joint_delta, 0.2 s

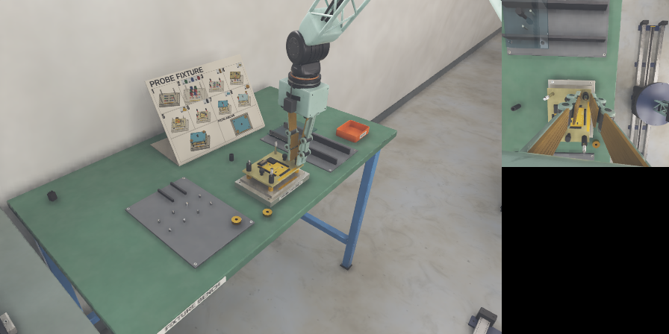R joints 18 44 96 0 40 -102, 808 -257 98, 0 0 -100, -99 10 0, 24. Torso joints 155. Base. Camera 277 534 710, 55 -60 -57, -73 -68 1

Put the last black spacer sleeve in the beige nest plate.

R500489495500515495500 B500500500
